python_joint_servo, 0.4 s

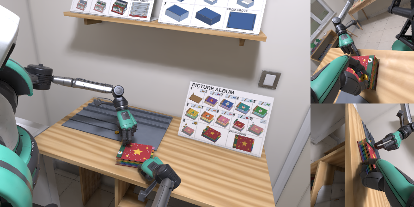R joints 46 16 -62 72 86 -46 -85, 494 101 1, 32 30 -90, -27 94 22, 0, tips 33 78 94, 28 110 121, 6 40 64, -10 37 59, -22 37 54. L joints 53 69 -63 91 114 -66 -79, 442 292 68, 1 -2 -100, -6 100 -2, 14, tips 16 -33 124, 23 -62 125, 5 -61 124, -10 -42 56, -22 -42 51. Torso joints 298. Base. Camera 171 -475 679, 42 78 -45, 89 -44 8
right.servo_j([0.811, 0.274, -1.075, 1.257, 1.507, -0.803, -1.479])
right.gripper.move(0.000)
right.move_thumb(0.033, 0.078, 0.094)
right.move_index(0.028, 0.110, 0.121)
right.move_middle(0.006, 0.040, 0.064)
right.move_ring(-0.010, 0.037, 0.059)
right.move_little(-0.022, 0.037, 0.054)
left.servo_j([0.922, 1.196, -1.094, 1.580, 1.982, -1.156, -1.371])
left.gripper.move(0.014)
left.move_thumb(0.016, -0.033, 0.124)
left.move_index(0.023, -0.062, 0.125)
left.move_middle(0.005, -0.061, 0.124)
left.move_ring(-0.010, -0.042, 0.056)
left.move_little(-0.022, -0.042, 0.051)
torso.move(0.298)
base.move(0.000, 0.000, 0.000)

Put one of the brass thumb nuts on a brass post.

right.servo_j([0.815, 0.273, -1.078, 1.260, 1.498, -0.801, -1.466])
right.move_index(0.027, 0.110, 0.121)
right.move_little(-0.022, 0.037, 0.055)
left.servo_j([1.119, 0.866, -1.186, 1.227, 1.854, -1.770, -2.067])
left.gripper.move(0.001)
left.move_thumb(0.017, -0.053, 0.117)
left.move_index(0.022, -0.052, 0.122)
left.move_middle(0.005, -0.054, 0.121)
left.move_ring(-0.010, -0.043, 0.056)
left.move_little(-0.021, -0.042, 0.051)
torso.move(0.297)
